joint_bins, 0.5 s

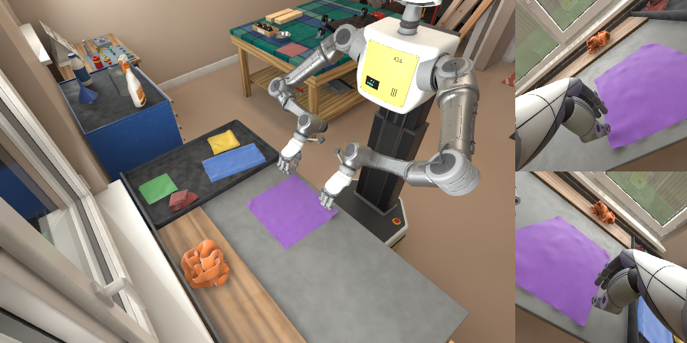R joints 33 40 -70 125 6 -87 83, 514 -109 84, 1 0 -100, 100 1 1, 20, tips 16 32 134, 24 68 136, 7 69 136, -12 69 131. L joints 68 48 -111 127 14 -78 123, 511 125 84, 0 0 -100, -100 -7 0, 19, tips 16 -33 134, 25 -68 136, 7 -69 136, -11 -69 131. Torso joints 796. Base. Camera 1142 609 1061, -37 -59 -72, -81 59 -7

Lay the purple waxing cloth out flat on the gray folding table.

129 127 129 127 130 128 127 49 128 128 128 128 128 128 128 128 128 128 128 128 129 129 126 127 125 136 120 47 128 128 128 128 128 128 128 128 128 128 128 128 128 128 128 128
